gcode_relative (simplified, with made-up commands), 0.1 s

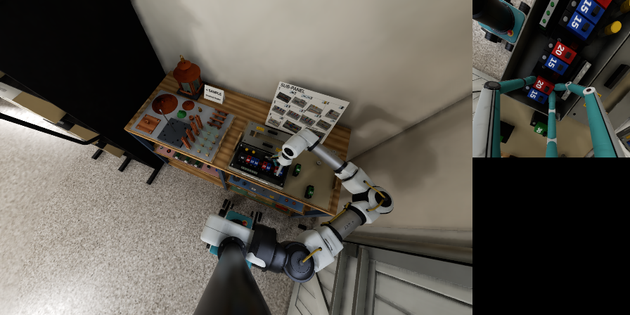R 457 -110 78, 1 1 -100, 100 -2 1, 30, tips 0 -42 199, 8 8 199, -9 7 199. Base. Camera 85 13 991, 35 14 -93, 36 -93 0

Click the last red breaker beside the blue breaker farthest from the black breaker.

G91 G1 X0.0 Y-0.2 Z4.2 A0.0 B0.0 C0.0 S14.8
M100 (thumb) 0.0 3.6 -0.2
M100 (index) -0.3 -3.1 -0.2
M100 (middle) 1.0 -2.7 -0.2
